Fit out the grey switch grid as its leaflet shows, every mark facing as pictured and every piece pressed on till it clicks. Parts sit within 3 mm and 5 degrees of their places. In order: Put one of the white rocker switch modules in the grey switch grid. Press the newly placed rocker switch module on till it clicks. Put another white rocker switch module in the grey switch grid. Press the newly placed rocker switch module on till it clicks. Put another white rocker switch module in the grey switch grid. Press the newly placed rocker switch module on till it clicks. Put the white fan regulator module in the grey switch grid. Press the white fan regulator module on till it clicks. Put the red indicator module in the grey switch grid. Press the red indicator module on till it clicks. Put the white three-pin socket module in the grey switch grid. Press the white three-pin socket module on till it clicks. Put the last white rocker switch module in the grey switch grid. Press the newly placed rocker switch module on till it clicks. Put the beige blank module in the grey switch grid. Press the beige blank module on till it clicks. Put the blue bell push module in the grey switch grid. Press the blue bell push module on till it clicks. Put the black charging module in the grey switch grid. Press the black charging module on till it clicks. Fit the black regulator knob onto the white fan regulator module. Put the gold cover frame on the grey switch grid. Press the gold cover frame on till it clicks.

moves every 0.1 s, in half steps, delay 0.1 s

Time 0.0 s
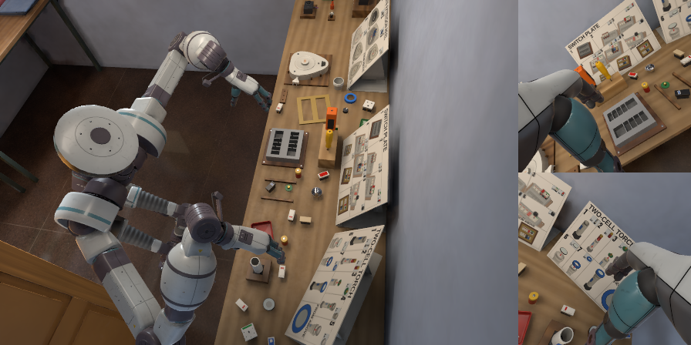C558 R464757338500600500597500475119t521487652i530630654m506630655e387779276 L454762492500600500403500524119t521514652i530370654m506370654e375760586

hold
B501502500
B502506501
B504512502
B506519503
B508524504
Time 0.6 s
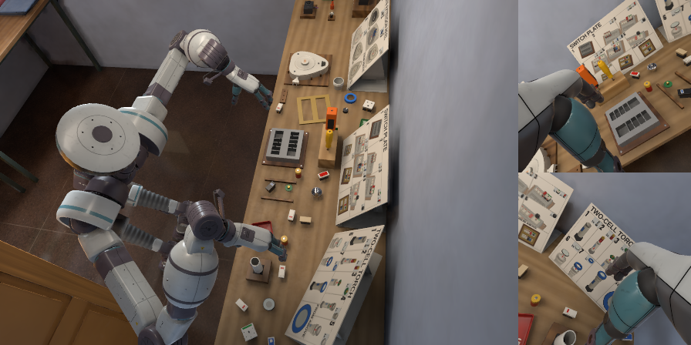C558 R468757344500600500597500476119t521487652i530630654m506630655e390779281 L457762498500600500403500524119t521514652i530370654m506370654e377759591

B509529505
B510532506
B511534506
B512535506
B512536506
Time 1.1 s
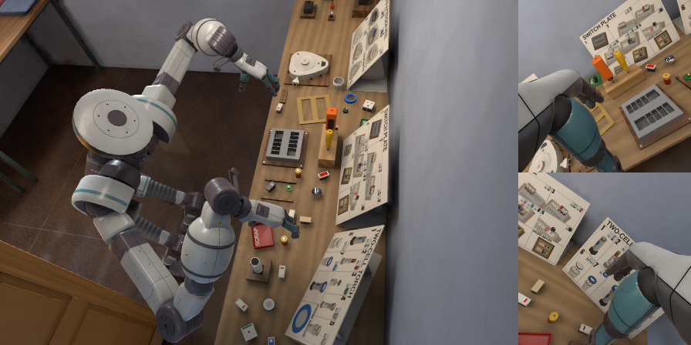C558 R479757364500600500598500478119t521487652i530630654m506630655e403779298 L465762517500600500402500522119t521514652i530370654m506370654e383760607

B511535506
B510533506
B509529506
B508525505
B507520503
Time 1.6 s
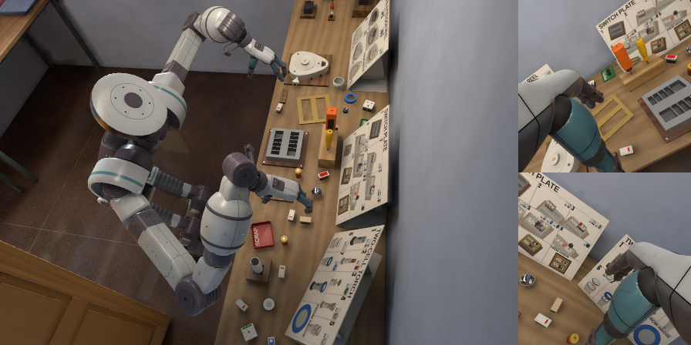C558 R489757381500600500598500480119t521487652i530630654m506630655e415779315 L472762534500600500402500520119t521514652i530370654m506370654e388760624

B505515502
B503509502
hold
hold
hold
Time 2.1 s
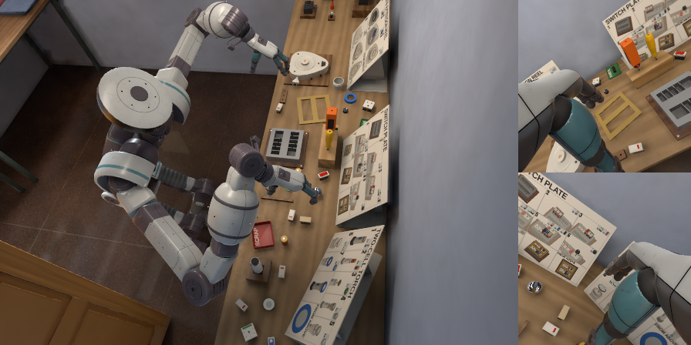C558 R491757386500600500598500481119t521487652i530630654m506630655e418779319 L474762539500600500402500519119t521514652i530370654m506370654e389760628

hold
hold
hold
R500494500 L500494500
R498480499e498482500 L498482499e496480501
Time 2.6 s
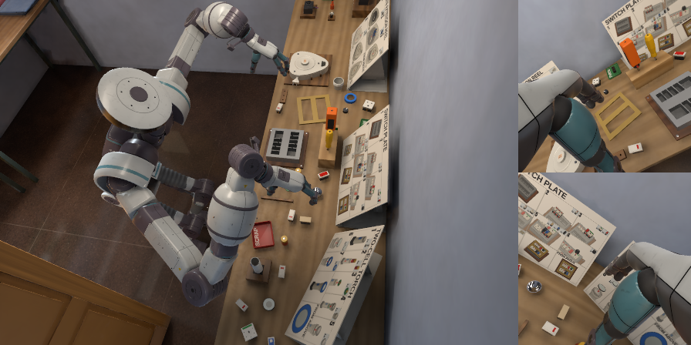C558 R491757385500600500598500481119t521487652i530630654m506630655e418779319 L474762539500600500402500519119t521514652i530370654m506370654e389759628

R498466499e497468503 L498468500e492464502
R498454500500500498500e497460505 L498456500e488448501
R499452502e502460508 L498450500e484436502
R498458500e499464506 L500458500500500498500e486444501
R500460500e498464507 L500458500e486448501
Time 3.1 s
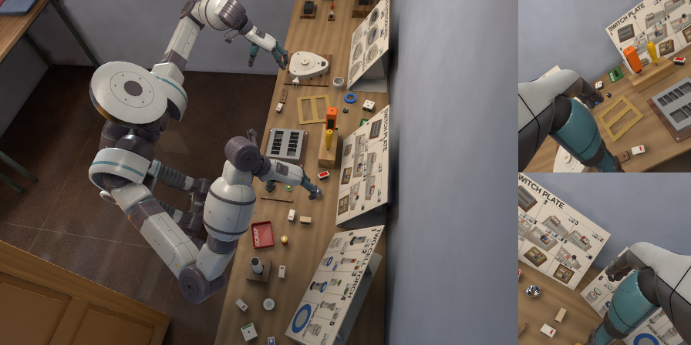C558 R491745385501600500598499481119t521487652i530630654m506630655e418769321 L473750539501600500402501519119t521514652i530370654m506370654e386745629

R502458500e495460505 L500460500e490446500
R500454500e497456505 L500456500e488440501
R500456500e497458503 L500456500e490442500
R500456500e497460505 L500456500e490442500
R500456500e497458505 L500456500e487440499
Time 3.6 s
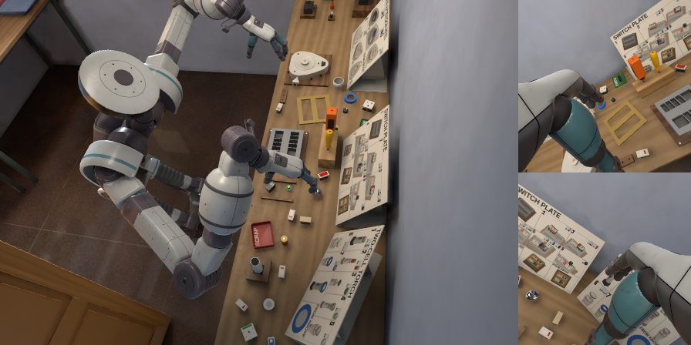C558 R491733385501600500598499481119t521487652i530630654m506630655e417758322 L473738539501600500402501519119t521514652i530370654m506370654e383729629

R500458500e497460503 L500458500e488442501
R500460500e497462505 L500458500e489442498
R500458500e497462505 L500458500e487440499
R502458500e497460505 L502458500e487438499
R502464500e495464505 L502464500500500500500e489442498
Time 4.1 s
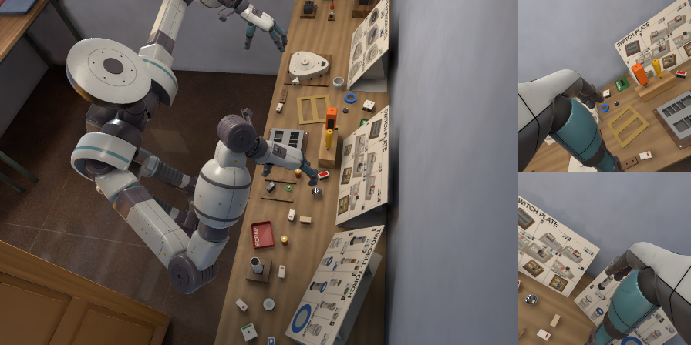C558 R491723385501600500598499481119t521487652i530630654m506630655e416747324 L473728539501600500402501519119t521514652i530370654m506370654e379712629

R502476500e490470502 L502474500e490450500
L502488500
R500502500500500502500
L500502500500500502500
hold
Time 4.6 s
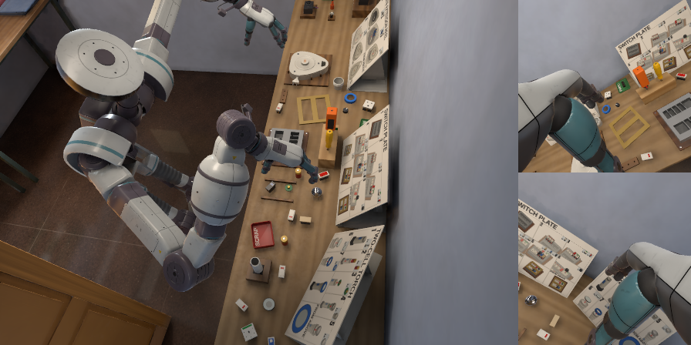C558 R491720385500600500598500481119t521487652i530630654m506630655e415744324 L474725538500600500402500519119t521514652i530370654m506370654e377705628

R500496500
hold
Lm500501500
Li497500500m500518500
Li494500500m500550485
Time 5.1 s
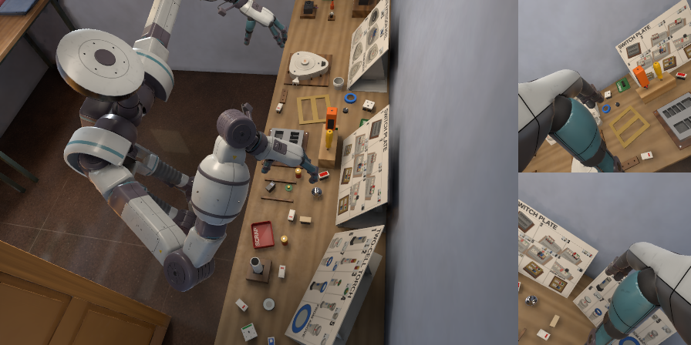C558 R491720385500600500598500481119t521487652i530630654m506630655e415743324 L474724539500600500402500519118t521514652i528371654m506380655e377704628

Li493500499m502567457
Li494500499m503554442
Lm503526455
Li499500500
Lm500502493
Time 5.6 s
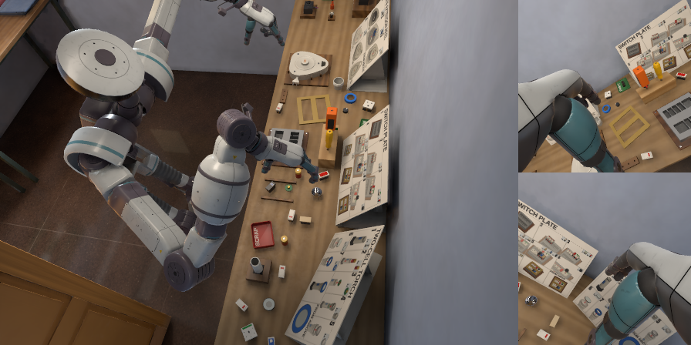C558 R491720385500600500598500481119t521487652i530630654m506630655e415743324 L474724539500600500402500519085t521514652i521371653m509445594e377704628

hold
Lm500500499
hold
L500502500t500499501i500508502
L502518501500512500500t500495501i500511502
L505538505500524500500t500492501i500513501
L507552504499532502500t500490501i500511500
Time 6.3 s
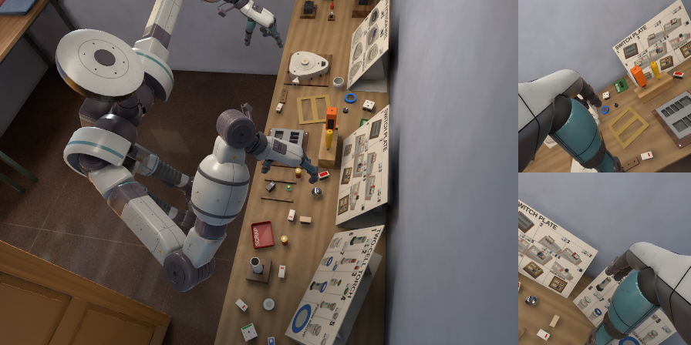C558 R491720385500600500598500481119t521487652i530630654m506630655e415743324 L474728539500600501404500528075t522509653i522382655m509446593e380714629

L509560504500540502500t500490501i500510500
L509568504501548504500t500490500i500510500e546650485
L511574502503556503500t500489500i500511500
L511576504505562503500t500489500i500505500
L511576502503564503500t500490500i500505500
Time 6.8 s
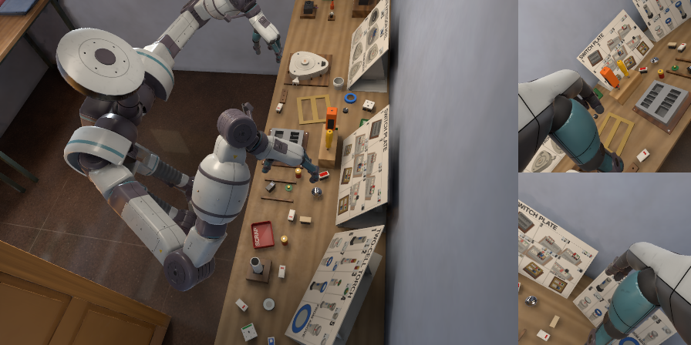C558 R491720385500600500598500481119t521487652i530630654m506630655e415743324 L477746540499600502427498568051t522493653i522397655m509446593e390748626

L509574502503564503500t500499500i500503500
L509572502503562503500t500492500i501513499m500500498
L509570502502562501500t499500500i500501500m499500500
L508570500504564501500t499496500m500500501e529526483
L506574501504564501500t500498500m500500501
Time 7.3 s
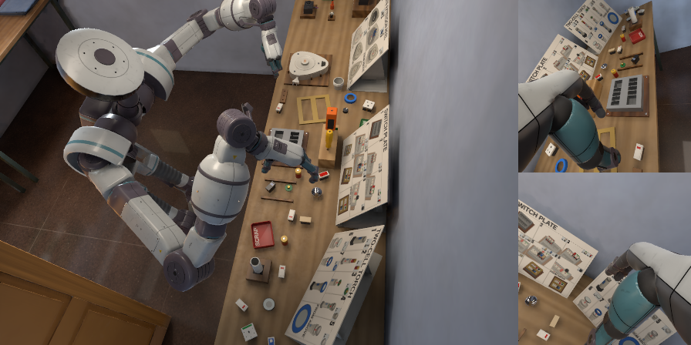C558 R491720385500600500598500481119t521487652i530630654m506630655e415743324 L479767540499600506483494598042t521486654i522401655m508446593e395758622

L507576502504564501500
L506582501504564501500
L506590501504558499500
L506602501504550499500
L504604501504536499500
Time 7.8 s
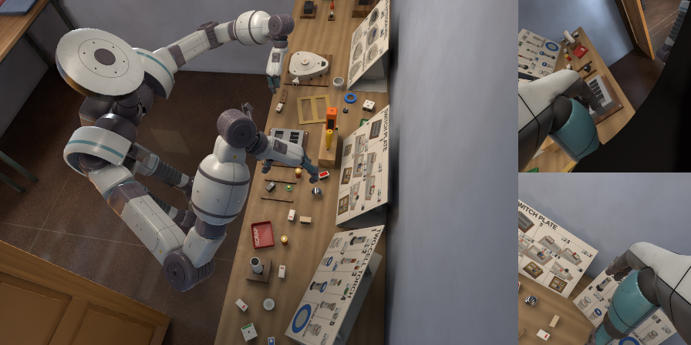C558 R491720385500600500598500481119t521487652i530630654m506630655e415743324 L481792541503600507534492594041t521484654i522400655m508446593e403771614

L501598498
L499584496
L500564498
L500542498500500500500
L500520500
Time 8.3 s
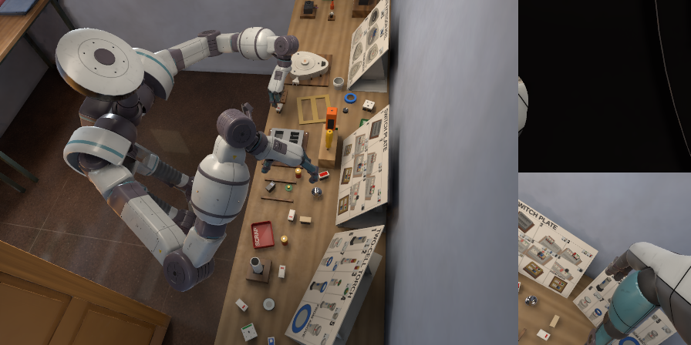C558 R491720385500600500598500481119t521487652i530630654m506630655e415743324 L481810540503600508538491592041t521484654i522400655m508446593e400778612

L500504500
hold
hold
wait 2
Le501474512
Le501452522
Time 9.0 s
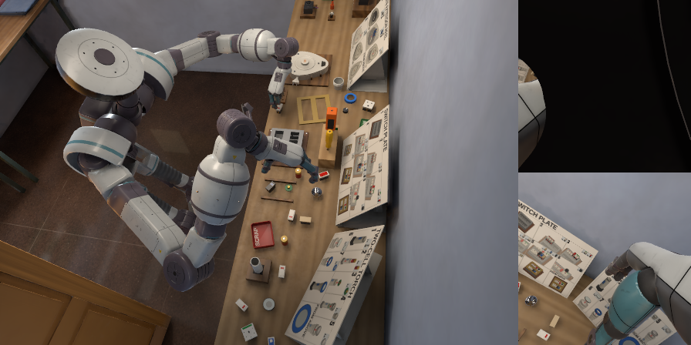C558 R491720385500600500598500481119t521487652i530630654m506630655e415743324 L481810540504600508538491592041t521484654i522400655m508446593e400776613

Le502442524
Le501446520
Le502446518
L500500500e502450516
Le503454514
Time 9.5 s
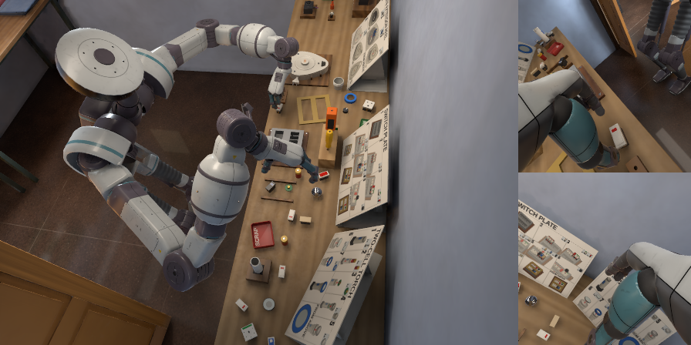C558 R491720385500600500598500481119t521487652i530630654m506630655e415743324 L481810540504600509538491592041t521484654i522400655m508446593e401762618

Le503458512
Le502460510
Le504462507
L500500500e502464508
Le503468505
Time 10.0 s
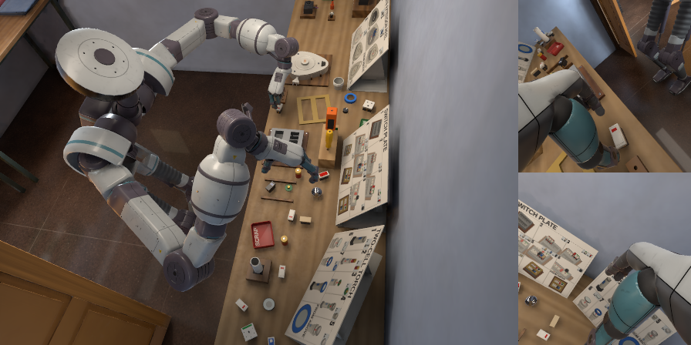C558 R491720385500600500598500481119t521487652i530630654m506630655e415743324 L481810540503600508538491592041t521484654i522400655m508446593e402752620

Le505472503
Le503474503
Le503474503
Le501476504
Le504478501
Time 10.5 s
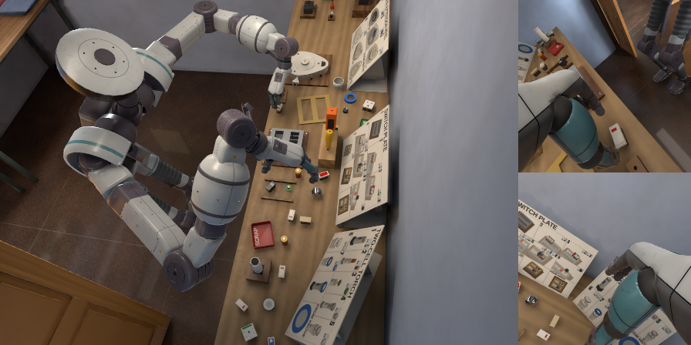C558 R491720385500600500598500481119t521487652i530630654m506630655e415743324 L481810540504600508538491592041t521484654i522400655m508446593e403745621

Le504476501
hold
Le500482502
Le502478501
hold
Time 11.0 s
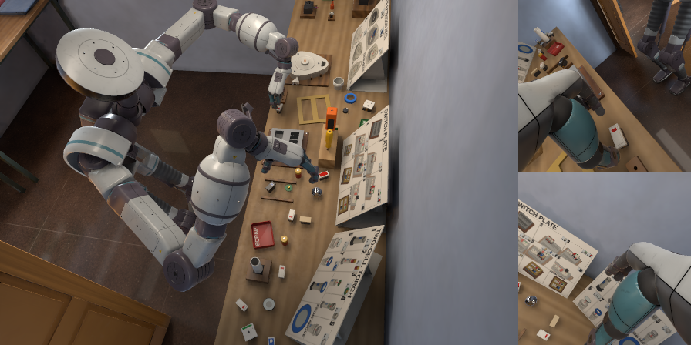C558 R491720385500600500598500481119t521487652i530630654m506630655e415743324 L481810540504600508537491592041t521484654i522400655m508446593e403739622

Le506482499
hold
Le504484499
hold
hold
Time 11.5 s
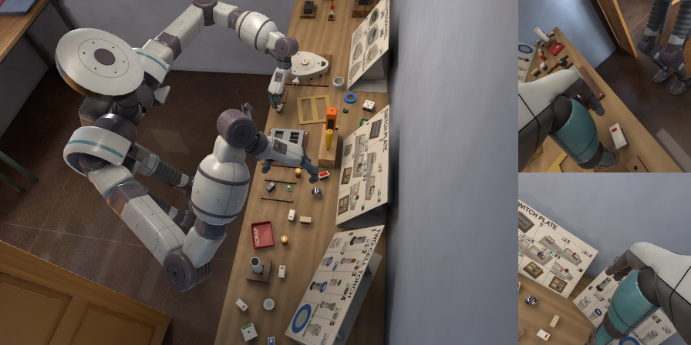C558 R491720385500600500598500481119t521487652i530630654m506630655e415743324 L481809540504600508538491592041t521484654i522400655m508446593e404736622

hold
hold
L499530502t500498500i500502500
L497558503
L499562504500502500500t501490499i501509499m500500498
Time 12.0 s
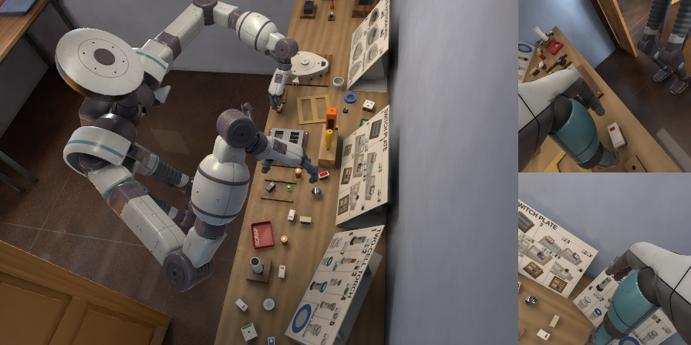C558 R491720385500600500598500481119t521487652i530630654m506630655e415743324 L480816540503600508538491592039t521483654i522402655m508446593e404737621

L501546504t500497500i500502500m501500500
L500524502t500493499i500507499m500500499
L498508500t499503500i499497500m500500501
hold
Lt500500501i500500501
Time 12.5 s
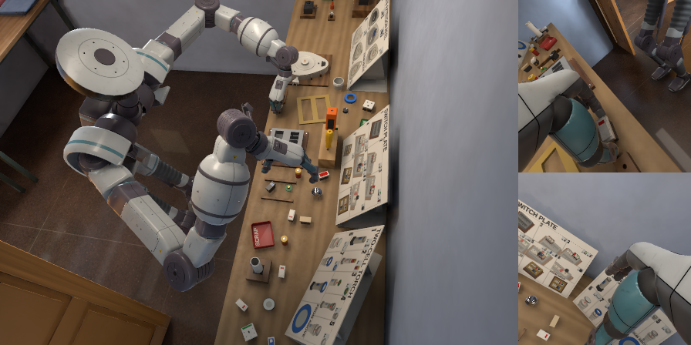C558 R491720385500600500598500481119t521487652i530630654m506630655e415743324 L480822541504600508538491592033t521479653i522405654m509446593e405739621

Lt500495500i500506501
Lt500491500i501510500
Lt500498500i500507500
Lt501493499i501505499m500500499
Lt501485497i502512497m500500496
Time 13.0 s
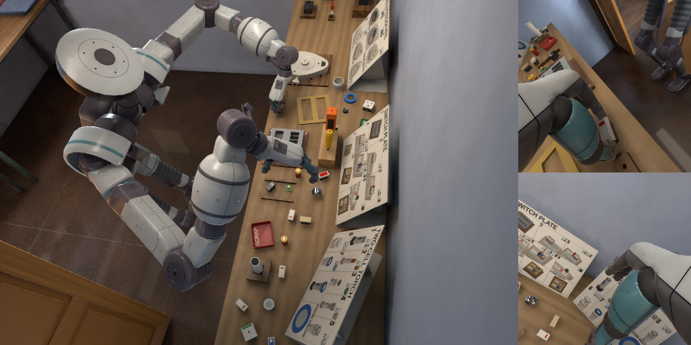C558 R491720385500600500598500481119t521487652i530630654m506630655e415743324 L480822541504600508538491592025t521475653i522412655m509446593e405739621

Lt502476495i503520495
Lt502477495i503521495m500500496
L500498500t502477495i503522495m500500496
L500486498t502477494m500500496
L501470498m500500496
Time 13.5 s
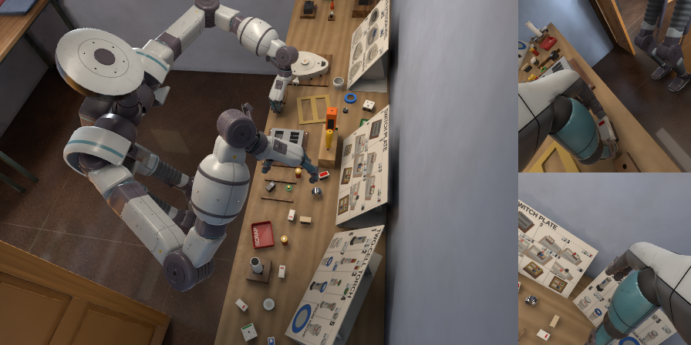C558 R491720385500600500598500481119t521487652i530630654m506630655e415743324 L481820541504600508538491592022t521471653i522412655m509446585e405738621

L500450498m500500496
L498442499
L498460499m500500496
hold
L500500500500500502500
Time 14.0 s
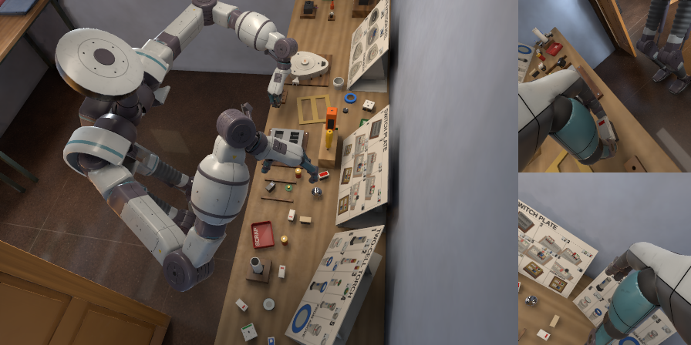C558 R491720385500600500598500481119t521487652i530630654m506630655e415743324 L480811540504600508538491592022t522471653i522412655m509445580e403736622

Lm500499498
L500496500
L500474500
L501446496e499482502
L503420485
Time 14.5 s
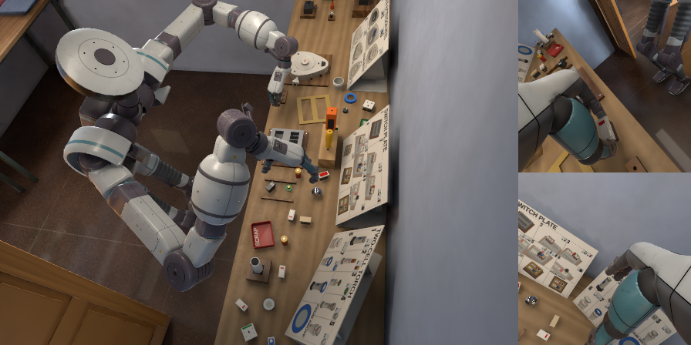C558 R491720385500600500598500481119t521487652i530630654m506630655e415743324 L480805540503600508538491592023t522471653i522412655m509444578e403735622

L506406474500496500500
L516420457500474502500
L525446443500450502500
L524476439500438500500
L521494440500436500500
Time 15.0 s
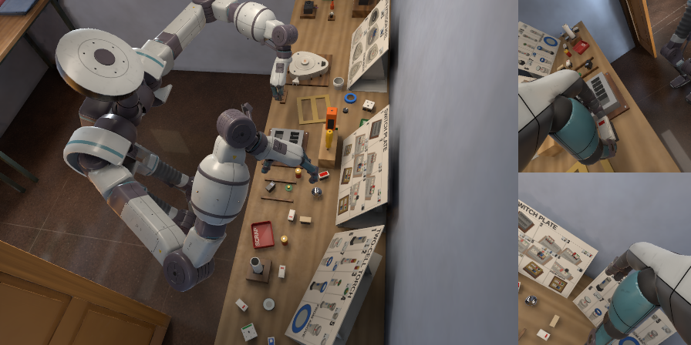C558 R491720385500600500598500481119t521487652i530630654m506630655e415743324 L485788527499600510503490599023t522471653i522412655m509444578e406732621

L518506444500434498500
L519512448500434498500e502494500
L519516452498434499500
L520516454497434497500
L520520456499434496500
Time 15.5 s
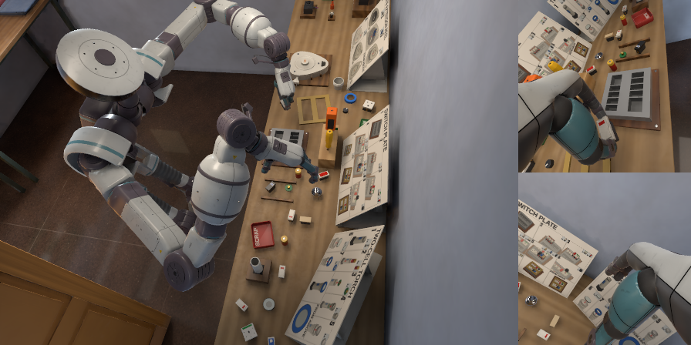C558 R491720385500600500598500481119t521487652i530630654m506630655e415743324 L490791514494599508446490584022t522471653i522412655m509444578e409732620

L522522456500434498500
L521524452500434498500
L519526450500434498500
L522530445499432496500e559514461
L524536445499436496500
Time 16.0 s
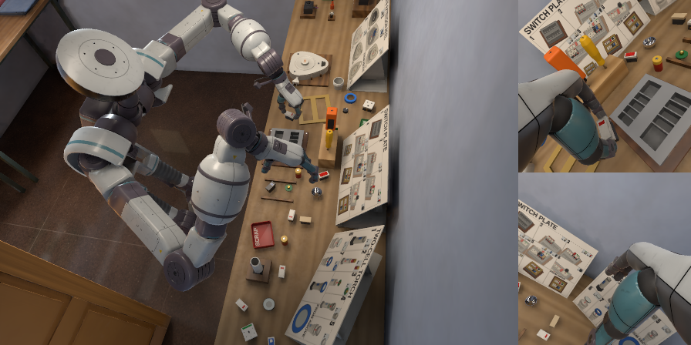C558 R491720385500600500598500481119t521487652i530630654m506630655e415743324 L495798501490599502408490538022t522471653i522412655m509444578e420736613

L519542452501452498500
L512550464502468500500
L506536480501484498500
L501520496
hold
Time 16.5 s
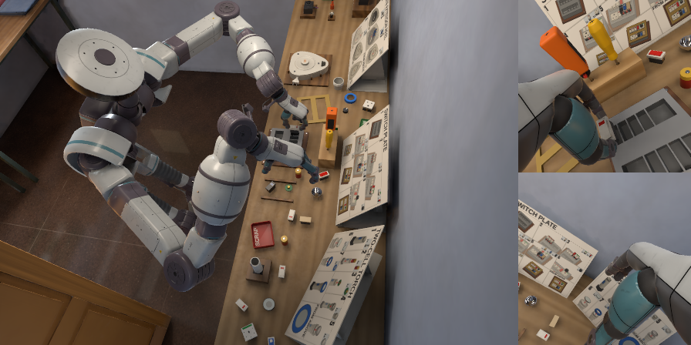C558 R492720385500600500598500481119t521487652i530630654m506630655e415743324 L498806494491600501402490518022t522471653i522412655m509444578e430741605

hold
hold
L500502498
hold
hold
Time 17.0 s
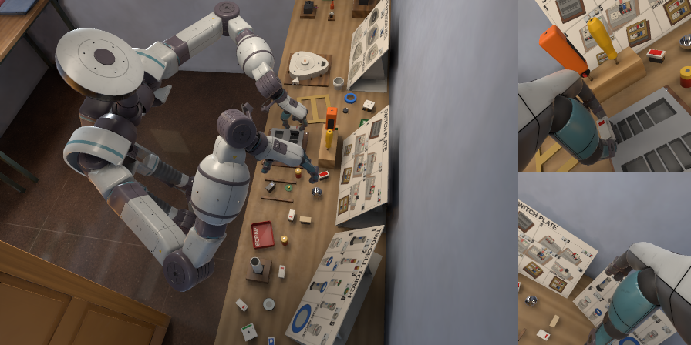C558 R491720385500600500598500481119t521487652i530630654m506630655e415743324 L497806494491600501402491519022t522471653i522412655m509444578e429741605

hold
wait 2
L500506498
L500512498
L500516498
L500516500
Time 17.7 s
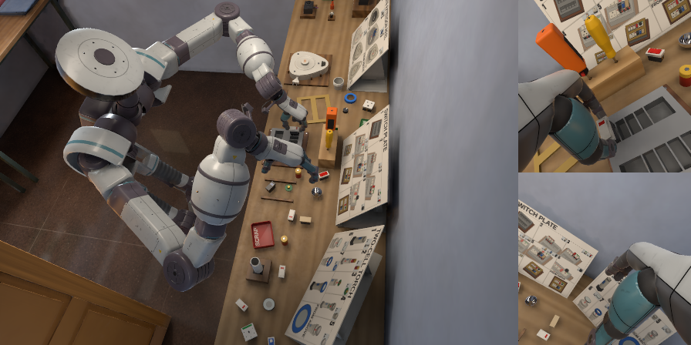C558 R491720385500600500598500481119t521487652i530630654m506630655e415743324 L497809494491600501402491519022t522471653i522412655m509444578e430742605

L500514500
L500514500
L500514500
L500516500
hold
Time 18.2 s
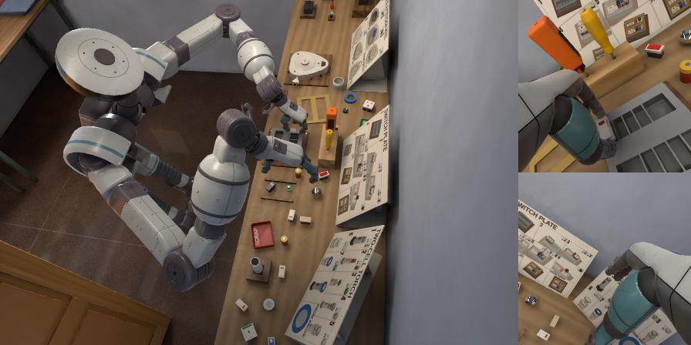C558 R491720385500600500598500481119t521487652i530630654m506630655e415743324 L498812494491600501402491519022t521471653i522412655m509444578e430743604

hold
hold
L500506500
L500510500t502483496i503518496
Lt501494499i501506499
Lt500501500i500499500
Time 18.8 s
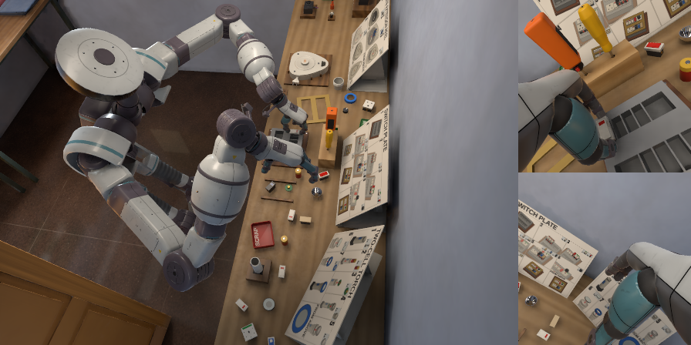C558 R491720385500600500598500481119t521487652i530630654m506630655e415743324 L498813494491600501402491519024t521472653i522411655m509444578e430744604

hold
Li500499500
Lt500501500
Lt500503500i499497500
Lt500506500i499494500m500501504
Li499493500m500500507
Lm500500507
L500502502t500501500i499495500m500500508
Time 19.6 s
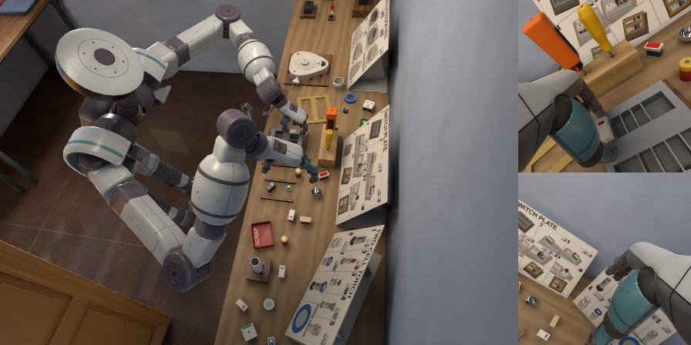C558 R491720385500600500598500481119t521487652i530630654m506630655e415743324 L497813494491600501402491519032t521478653i521406655m509445583e430744604

Lm500500507
L500498502i500497500m500501506
L498476500e500486502
L496452501i500501500e499472506
L481458505501500504500i500503500m500500501e494476510
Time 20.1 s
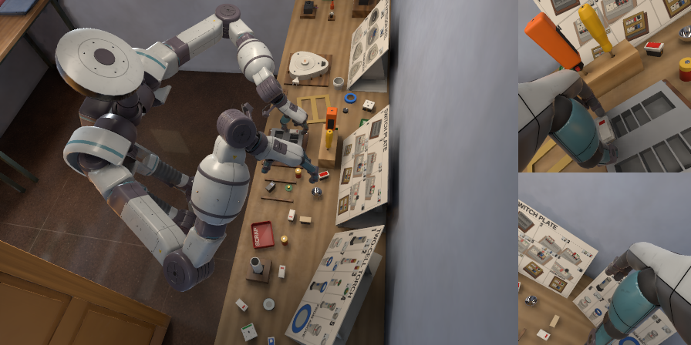C558 R492720385500600500598500481119t521487652i530630654m506630655e415743324 L497808494491600501402491519034t521479653i521402654m509446592e429741605

L465484508502500508500
L459496510502500508500
L464500511502500508500
L477510508
L492520502
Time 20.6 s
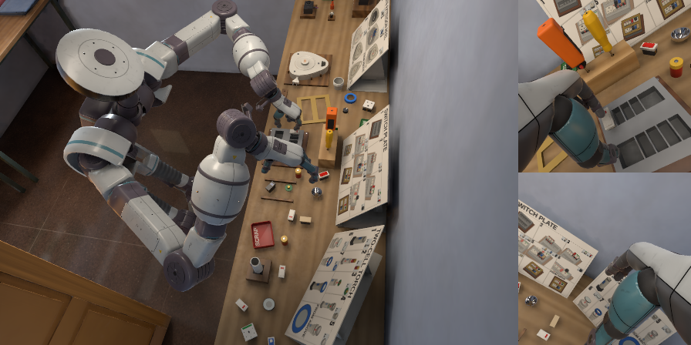C558 R491720385500600500598500481119t521487652i530630654m506630655e415743324 L488806496486599502403486518033t521479653i521405655m509446593e426740608

L500526500
L502526500
L500528500
L498532500
Li499496501
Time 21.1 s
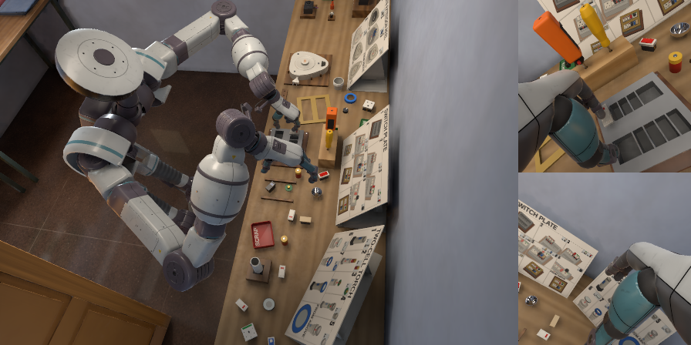C558 R491719385500600500598500481119t521487652i530630654m506630655e415743324 L488810497487599502403487518032t521479653i522407654m509446593e426741608

L498522499
Li499496501
Li499495501
Li499494501
Ri499500500m500492500
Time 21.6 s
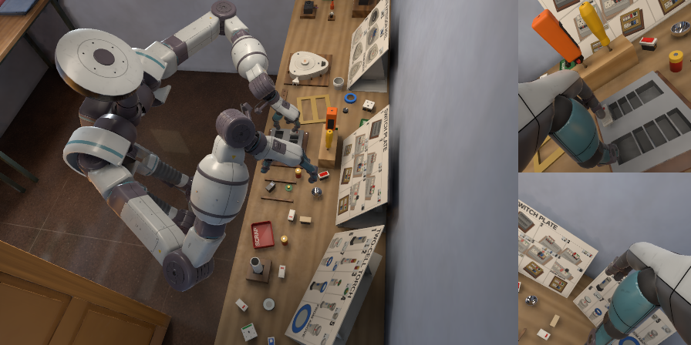C558 R491720385500600500598500481119t521487652i530630654m506630655e415743324 L489810497488599502402488518032t521479653i522408654m509446593e426742608

Ri496500500m500468494
Ri493500499m501438471 Li499493501
Ri493500499m502436445 Li499493502
Li499492502
hold
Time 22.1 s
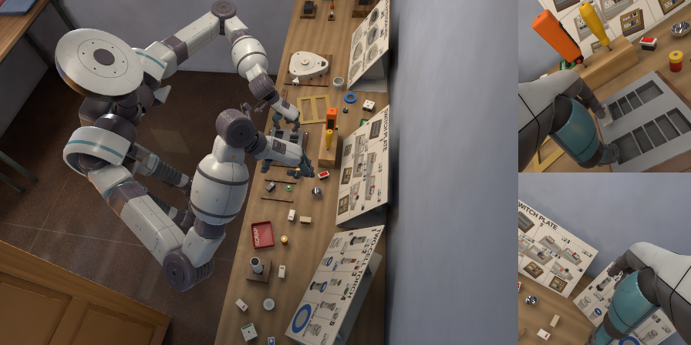C558 R491719385500600500598500481087t521486652i522629653m508557606e415743324 L488810497488599502402488518032t521479653i522408655m509446593e426741608

Rm501497491
Rm501499493 Li499491500
hold
hold
Li499490501
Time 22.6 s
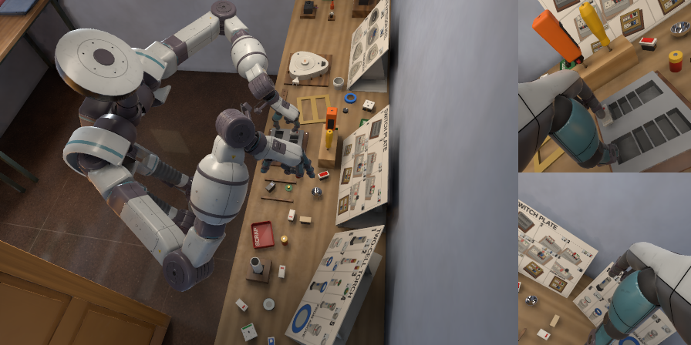C558 R491719385500600500598500481085t521486652i522629653m509555593e415743324 L488810497488599502402488518032t521479653i522407654m509446593e426741608

R502516501500506500500t500503501i500490502e492498492 L500514498
R501552506500522500500t500506501i500487502e473488474 L500494500i499490501
R498588511500538500500t500509501i500485501e462476462 L502468501t500502500i499488500
R496610511500552500500t500510500i500488500e465464465 L508434506501502504500t500505500i500491499
R493618514500562500500t500510500i500489500e480462478 L507408513500504500500i501500499
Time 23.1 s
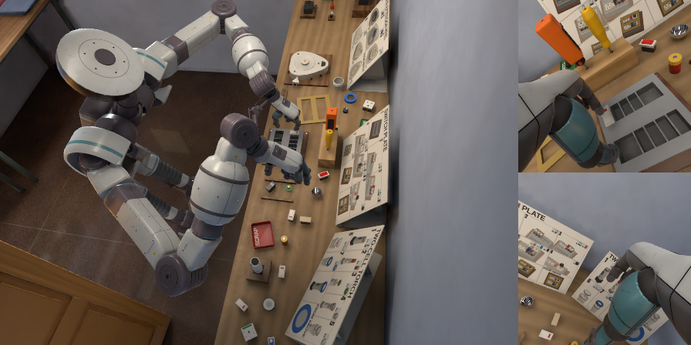C558 R491736387500600500590500456067t522495653i522612654m509555593e409739318 L489803497486599503403486519039t521480653i521395655m509446593e426739608

R494616518500566500500t500511500i500490500e501462498 L512388524499506494500i501504499
R497616523500566500500t500511500i500494500e517452510 L512384534499508494500i500505500
R501610520500566500500t500511500i500494500e525432521 L518382543498508492500t500501500i500503500
R501608514500568500500t500506500i500499500e531432528 L520388549498510492500
R500608508500568500500t500505500i500492500m500500499e537448536 L516388552498510492500
